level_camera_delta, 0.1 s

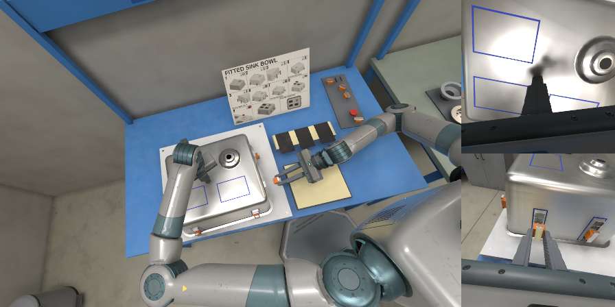R 88 920 261, -80 56 -21, -25 1 97, 23. L -209 832 248, -1 100 0, 82 1 57, 0. Base. Camera 1018, -12 91 39, 99 13 0

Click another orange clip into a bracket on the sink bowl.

R485521497501500500477 L503519500500500499500 B500500500
